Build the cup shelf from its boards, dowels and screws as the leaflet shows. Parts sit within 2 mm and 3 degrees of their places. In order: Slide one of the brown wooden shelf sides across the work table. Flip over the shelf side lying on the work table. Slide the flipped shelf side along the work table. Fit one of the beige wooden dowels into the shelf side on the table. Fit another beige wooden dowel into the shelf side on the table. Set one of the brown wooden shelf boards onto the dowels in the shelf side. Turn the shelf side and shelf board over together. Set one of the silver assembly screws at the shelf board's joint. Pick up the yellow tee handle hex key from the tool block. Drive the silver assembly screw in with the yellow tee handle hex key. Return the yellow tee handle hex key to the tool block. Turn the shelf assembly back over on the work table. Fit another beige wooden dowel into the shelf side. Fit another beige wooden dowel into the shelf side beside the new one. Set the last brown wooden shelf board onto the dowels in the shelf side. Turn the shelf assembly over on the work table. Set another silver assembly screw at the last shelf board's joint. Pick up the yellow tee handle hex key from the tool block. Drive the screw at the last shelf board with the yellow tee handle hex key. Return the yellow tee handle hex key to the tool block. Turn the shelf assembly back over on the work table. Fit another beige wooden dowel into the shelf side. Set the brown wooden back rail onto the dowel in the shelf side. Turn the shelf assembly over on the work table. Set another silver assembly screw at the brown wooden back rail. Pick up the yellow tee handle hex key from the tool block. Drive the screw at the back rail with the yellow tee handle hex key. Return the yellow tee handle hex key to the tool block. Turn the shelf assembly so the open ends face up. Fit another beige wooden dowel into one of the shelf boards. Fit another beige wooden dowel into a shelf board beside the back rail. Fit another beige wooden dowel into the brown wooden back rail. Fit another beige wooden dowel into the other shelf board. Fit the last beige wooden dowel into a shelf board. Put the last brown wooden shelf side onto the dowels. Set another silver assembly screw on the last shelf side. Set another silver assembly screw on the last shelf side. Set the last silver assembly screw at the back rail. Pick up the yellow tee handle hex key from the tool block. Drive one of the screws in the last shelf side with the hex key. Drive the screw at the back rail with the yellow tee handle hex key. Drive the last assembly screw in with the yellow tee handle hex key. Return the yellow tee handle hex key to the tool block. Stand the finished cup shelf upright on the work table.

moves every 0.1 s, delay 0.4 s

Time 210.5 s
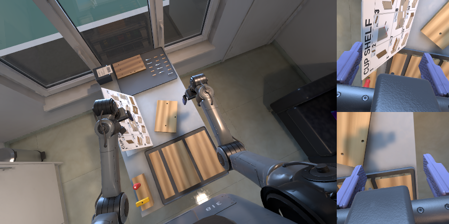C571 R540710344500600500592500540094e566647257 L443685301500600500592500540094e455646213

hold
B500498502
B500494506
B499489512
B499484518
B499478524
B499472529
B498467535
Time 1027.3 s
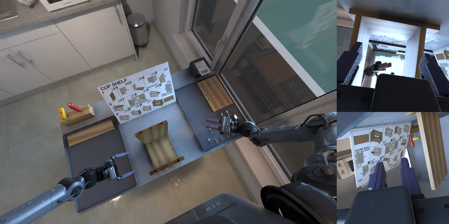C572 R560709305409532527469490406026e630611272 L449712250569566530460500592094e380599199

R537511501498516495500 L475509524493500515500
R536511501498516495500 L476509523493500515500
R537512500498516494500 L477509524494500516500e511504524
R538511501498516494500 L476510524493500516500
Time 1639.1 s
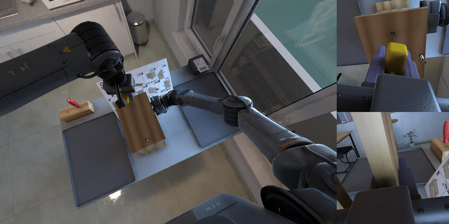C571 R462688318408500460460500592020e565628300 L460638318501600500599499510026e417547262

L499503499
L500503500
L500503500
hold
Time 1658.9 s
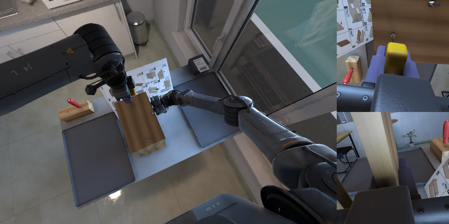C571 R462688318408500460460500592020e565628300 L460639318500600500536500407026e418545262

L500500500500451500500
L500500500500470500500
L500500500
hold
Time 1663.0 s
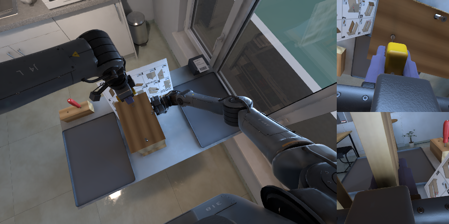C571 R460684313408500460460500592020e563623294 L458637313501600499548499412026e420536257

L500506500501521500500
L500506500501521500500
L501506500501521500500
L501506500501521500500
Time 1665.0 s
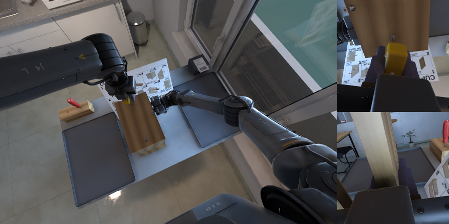C571 R462688318408500460460500592020e565628300 L460642318499600499400499496026e427535262

L501506499501554500500e500502501
L501506499501554500500e500502501
L501506500500554499500e500502501
L501506500500554499500e501501501
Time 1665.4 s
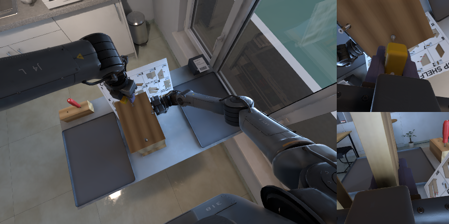C571 R462688318408500460460500592020e566628300 L460641318500600499409500541026e426534261

L502506499501555500500e500502501
L502506499501555500500
L501506499500551499500
L501506499500533499500
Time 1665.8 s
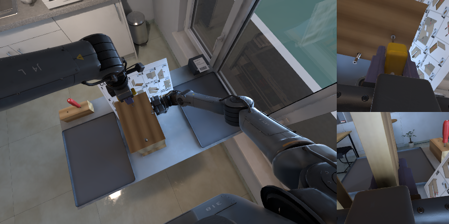C571 R462688318408500460460500592020e566628300 L460641318500600499462500593026e426534261

L502506499500514500500
hold
hold
L501503499500502499500
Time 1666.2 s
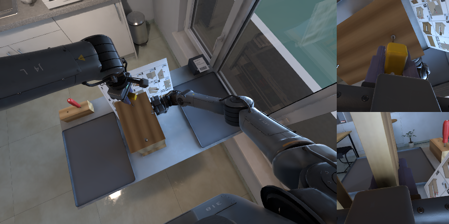C571 R462688318408500460460500592020e566628300 L460642318500600500535500594026e428532261

L501500499500500499500
L501496499500500499500
L501492500500497499500
L501494500500478499500
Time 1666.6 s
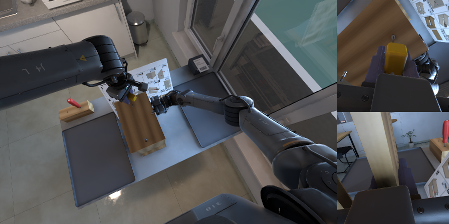C571 R462688318408500460460500592020e566628300 L460642318499600500543501590026e429532261

L500498500500457500500
L501500500500449500500
L501500500500448500500
L500500500500447500500
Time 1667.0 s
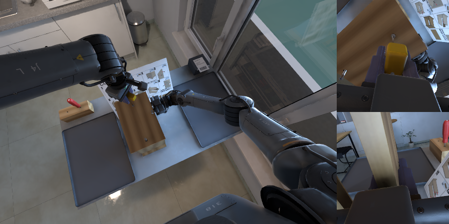C571 R462688318408500460460500592020e566628300 L460640318500600500541500591026e428531260

L500500500500447500500
L500500501500448500500
L500501501500448500500
L500501500500447500500
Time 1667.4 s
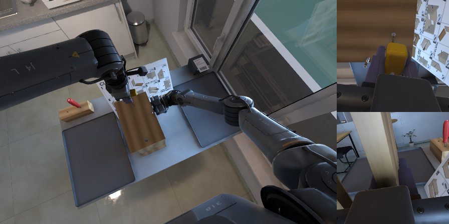C571 R461688318408500460460500592020e565628300 L460639318500600500470500595026e423536261

L500501500500447500500
L500500501499448500500e500505501
L500500501499448500500e502499501
L500499500500447500500e501499500
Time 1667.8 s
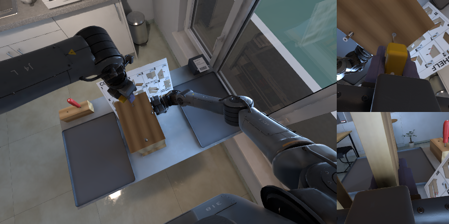C571 R462688318408500460460500592020e565628300 L461639318500600500410500544026e419543262

L500500499500447500500e499500500
L500501499500448500500e501498500
L500500501500447500500e501500500
L500500500500447500500e501500500
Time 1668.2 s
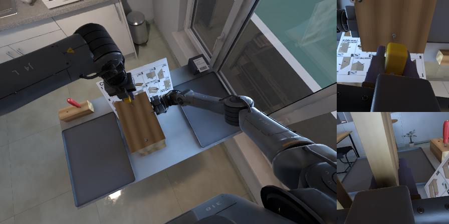C571 R461688318408500460460500592020e565627300 L460639318500600499406500465026e418546262

L499499500500447500500e500501501
L500499500500448500500e501499501
L500500500500448500500e500502501
L500500500500447500500e500500500
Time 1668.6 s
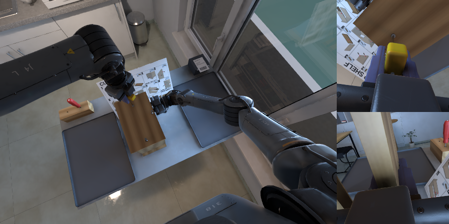C571 R462688318408500460460500592020e566628300 L460640318500600500462500408026e418546262

L499500500500447500500e499501500
L500500500500447500500e500499500
L500500499500447499500e500499499
L500500499500448499500e500498499
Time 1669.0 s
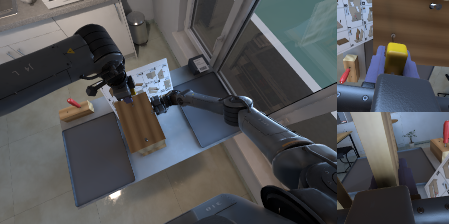C571 R462688318408500460460500592020e565628300 L460640318500600500541500409026e418546262

L500500500500451500500
L500499501500470500500
L500500500500490500500
L499500500500498500500
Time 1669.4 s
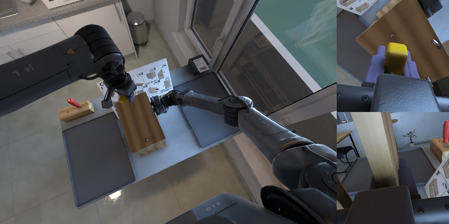C571 R462688318408500460460500592020e565628300 L460640318500600500595500467026e418546262

hold
hold
hold
hold
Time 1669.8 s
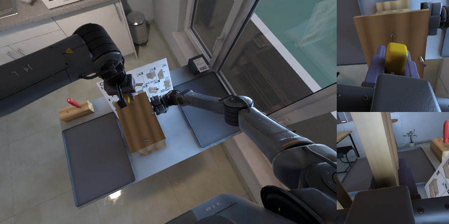C571 R462688318408500460460500592020e565628300 L460639318500600501599500514026e418547262

hold
hold
hold
hold
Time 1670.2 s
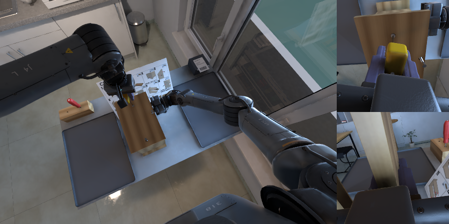C571 R462688318408500460460500592020e565628300 L460640318500600500599500514026e417548262

hold
hold
hold
hold
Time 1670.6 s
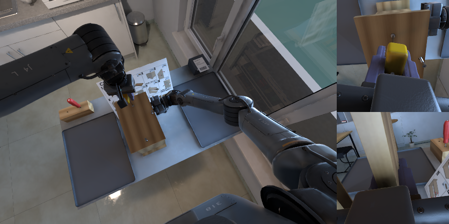C571 R462688318408500460460500592020e565628300 L460640318500600500599500514026e417548262

hold
hold
hold
hold
hold
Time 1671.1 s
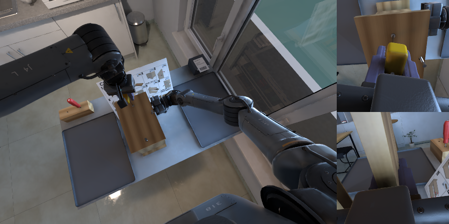C571 R462688318408500460460500592020e565628300 L460640318500600500599500514026e417548262

hold
hold
hold
hold
hold
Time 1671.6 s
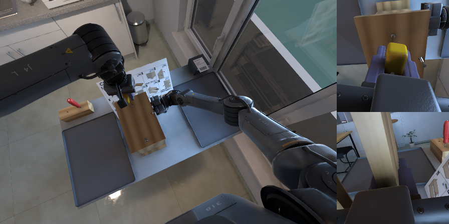C571 R462688318408500460460500592020e565628300 L460640318500600500599500514026e417548262

hold
hold
hold
hold
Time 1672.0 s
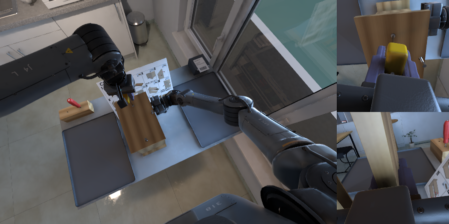C571 R462688318408500460460500592020e565628300 L460640318500600500599500514026e417548262

hold
hold
hold
hold
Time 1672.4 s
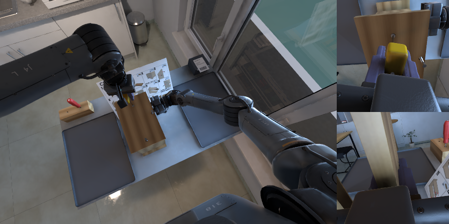C571 R462688318408500460460500592020e565628300 L460640318500600500599500514026e417548262

hold
hold
hold
L500500499500499500500
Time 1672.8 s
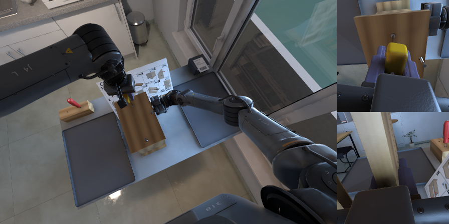C571 R462688318408500460460500592020e565628300 L460640318500600500599500514026e417548262

L500500499500498500500
L501501499
L501502500
L500503500
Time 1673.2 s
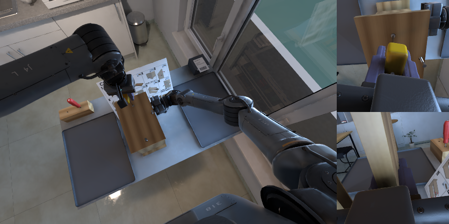C571 R462688318408500460460500592020e565628300 L460640318500600500599500514026e417548262

L500503500
L500503500
L501502500
hold
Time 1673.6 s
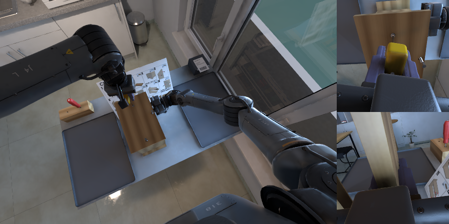C571 R462688318408500460460500592020e565628300 L460640318500600500599500516026e417548262

L500501499
hold
hold
hold
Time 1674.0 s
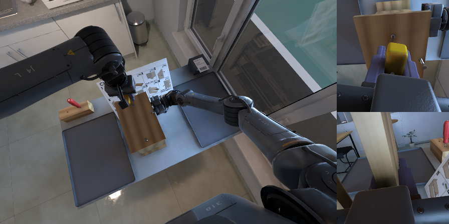C571 R462688318408500460460500592020e565628300 L460641318500600501599500516026e417549262

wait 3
L500503499
L500505499499501500500
L500506499499507500500
L500506499500513500500e503497501
L500506499500516500500
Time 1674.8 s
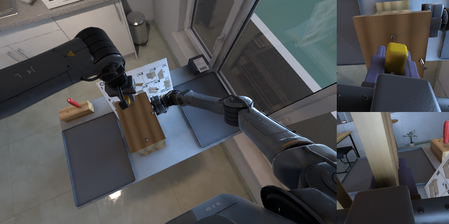C571 R462688318408500460460500592020e565628300 L460642318500600501599500516026e417549262

L500506499500518500500
L501506499500514500500
hold
hold
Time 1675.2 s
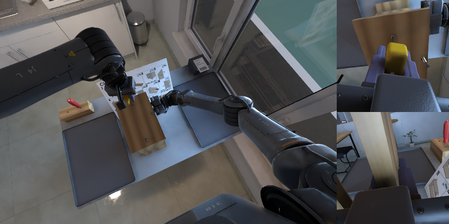C571 R462688318408500460460500592020e565628300 L460642318501600500600499506026e418548262

L501506498500511500500
L501506498500518500500
L501506498500521500500
L501506498500522500500
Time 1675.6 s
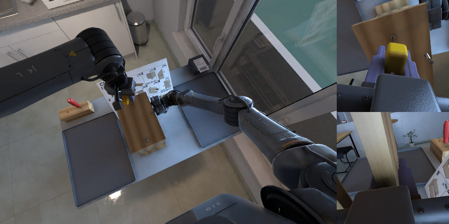C571 R462688318408500460460500592020e565628300 L460642318501600500600499495026e418547262

L501506498500521500500
L501506499500521500500e505495501
L500506499500522500500
L500506499500522500500
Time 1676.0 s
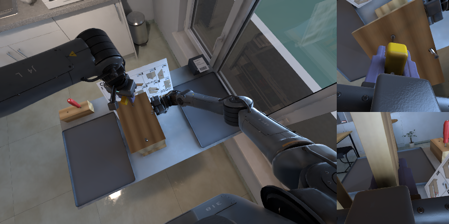C571 R462688318408500460460500592020e565628300 L460642318501600500597499475026e418546262

L500506499500521500500
L501506499500521501500
L501506499500522501500
L500506499500522500500
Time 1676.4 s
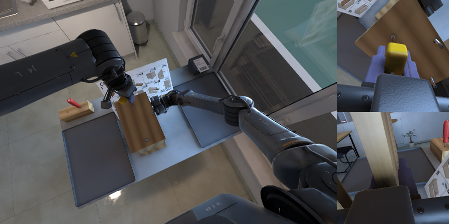C571 R462688318408500460460500592020e565628300 L460642318501600500587499450026e420544262

L500506499500521500500
L501506499501521500500
L501506499501522501500e506495501
L501506499500522500500
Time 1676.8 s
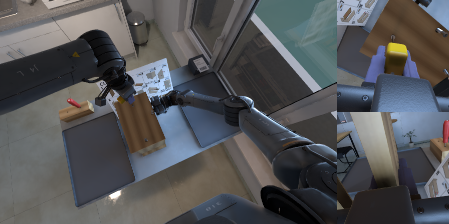C571 R462688318408500460460500592020e566628300 L460642318501600500571499430026e421542262

L501506499500521500500
L501506499500521500500
L501506499500522500500
L501506499501522500500
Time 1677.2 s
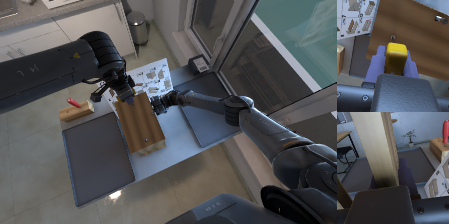C571 R462688318408500460460500592020e566628300 L460642318500600500551500414026e422540262

L501506499501522500500
L501506499500522500500e506495501
L501506500500521500500
L501506500500521500500
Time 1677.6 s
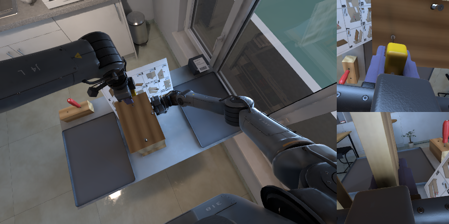C571 R462688318408500461461500592020e566628300 L460642318500600499527499404026e423538262

L501507500500522500500
L501507499501522500500
L501506499501521499500e497505500
L501506499501521499500
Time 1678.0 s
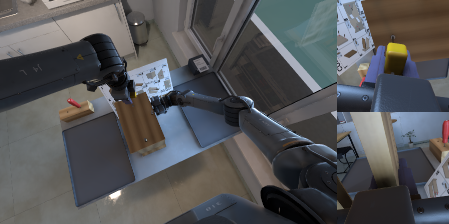C571 R462688318408500461461500592020e566628299 L460642318500600499502499400026e425536262

L501506500501522500500
L501507500500522500500
L501507500500521500500e500504502
L501507499501521500500e496507502
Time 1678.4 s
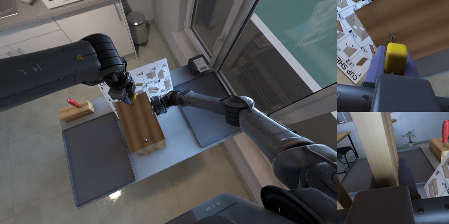C571 R462688318408500461461500592020e566628300 L460642318500600499476499403026e426535262

L501507499501522499500
L501507500500522499500
L501506499500521500500
L501506499501521500500e500503501
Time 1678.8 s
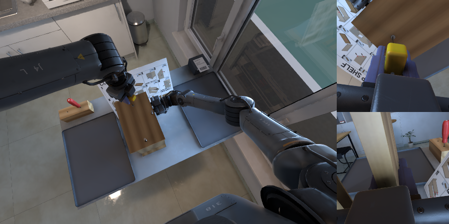C571 R462688318408500461461500592020e566628300 L460642318500600499452499412026e426535262

L501506499501522500500e496506501
L501506499500521499500
L501506499500521499500
L501506499500522500500
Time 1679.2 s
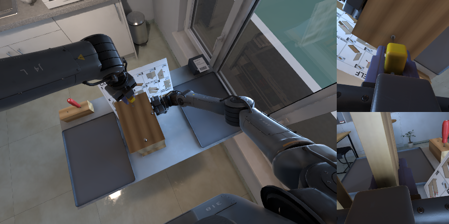C571 R462688318408500461461500592020e566628299 L460642318500600499431499428026e426535262

L502506499500523500500e501502502
R500500500500500500500 L500500500500499500500e499500500
hold
hold
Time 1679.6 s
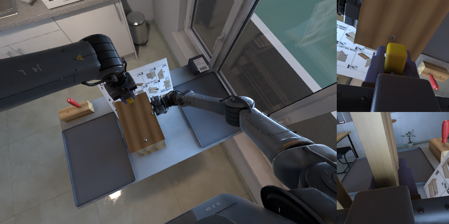C571 R462688318408500461461500592020e566628299 L460642318500600500415500447026e426535262

hold
hold
L501498500
L501495500500499500500
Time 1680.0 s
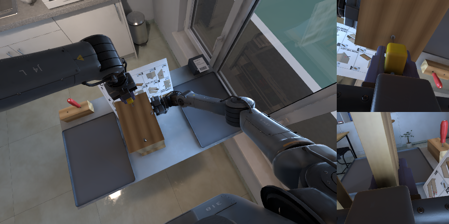C571 R461688319407500462462500593020e567628299 L460642318500600500414500449026e426535262

L501493499500497499500
L502493499500494499500
L502494499500490500500
L503495499500486500500
L504496499500484500500
